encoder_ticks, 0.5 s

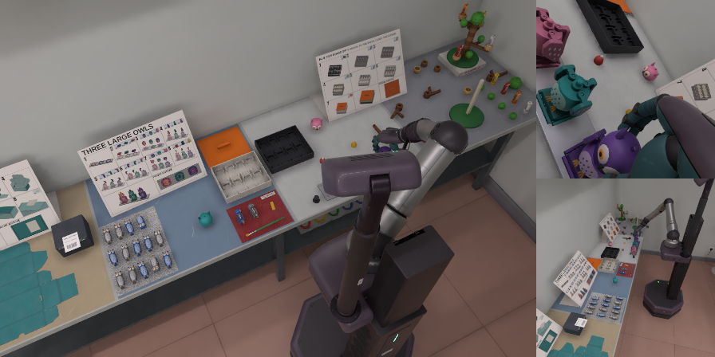R joints 73 52 27 89 27 39 -111, 456 -348 110, 6 -7 -100, 85 53 2, 48, tips 16 11 124, 23 74 125, 7 74 125, -10 43 56, -22 41 51. Torso joints 680. Base. Camera -401 495 1526, 54 -21 -81, -43 -90 -5
2874,2643,2354,3056,2360,2495,786,48,16,11,124,23,74,125,7,74,125,-10,43,56,-22,41,51,680,0,0,2048

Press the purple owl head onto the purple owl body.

2874,2644,2354,3056,2359,2495,785,78,15,1,124,23,92,125,7,92,125,-10,41,60,-22,40,55,680,0,0,2048
